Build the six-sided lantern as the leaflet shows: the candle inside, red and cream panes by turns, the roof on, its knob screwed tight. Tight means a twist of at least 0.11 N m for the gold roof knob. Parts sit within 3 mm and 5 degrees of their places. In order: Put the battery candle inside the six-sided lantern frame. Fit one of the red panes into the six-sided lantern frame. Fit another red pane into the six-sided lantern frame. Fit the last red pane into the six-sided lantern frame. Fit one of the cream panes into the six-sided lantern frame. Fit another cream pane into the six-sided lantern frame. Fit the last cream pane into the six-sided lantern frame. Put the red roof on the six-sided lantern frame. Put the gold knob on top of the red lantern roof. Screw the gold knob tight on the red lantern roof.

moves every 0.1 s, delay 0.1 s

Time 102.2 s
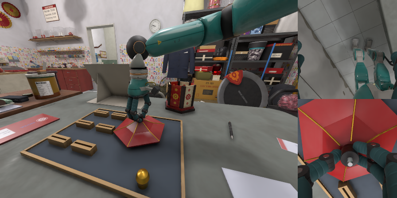C521 R494550332500600500439500421016t500484645i512516646m488518646e565474340 L403487238500600500569500572126t500575645i512426647m488426647e391448166 E454520

R503455500
R501447500t500519491i500486495m500483494e506474497
R500445500
R501445503
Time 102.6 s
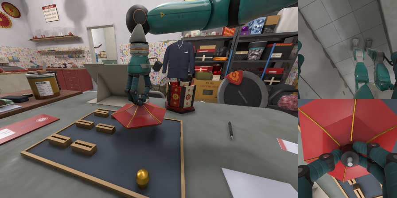C521 R494531332500600500439500421016t500484645i512516646m488518646e568465339 L403487238500600500569500572126t500575645i512426647m488426647e391448166 E454520

R506449508
R516457519500498500500
R525469529500497500500
R531484536500497500500
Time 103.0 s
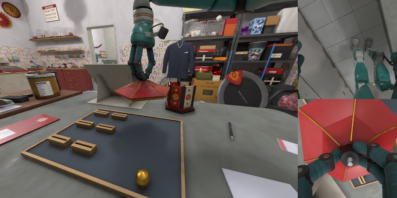C521 R499511338500600500441500419015t500484645i512516646m488518646e573457337 L403488238500600500569500572126t500575645i512426647m488426647e391448166 E454520

R533496539500497499500
R534503541500497499500
R535504542500497500500
R537503541500497500500
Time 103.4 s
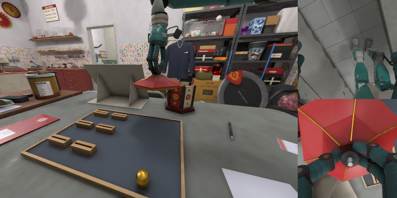C521 R513510355500600499444500417015t500484645i512516646m488518646e583454332 L403488238500600500569500572126t500575645i512426647m488426647e391448166 E454520

R539502540501496500500
R538502540501496500500
R536501540500497500500
R536501540500497500500
